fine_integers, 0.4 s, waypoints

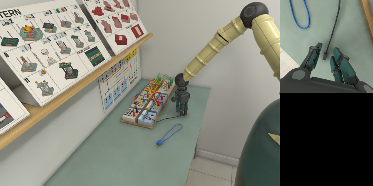R 701 -243 862, -2 -5 -100, 93 -37 0, 36. Base. Camera 14 616 1647, 69 -52 -51, -63 -77 -6
70140,-24293,86189,25727,17537,-675,3604,0,0,0

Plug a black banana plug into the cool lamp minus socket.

70198,-24398,83551,25812,17432,-675,2231,0,7,1
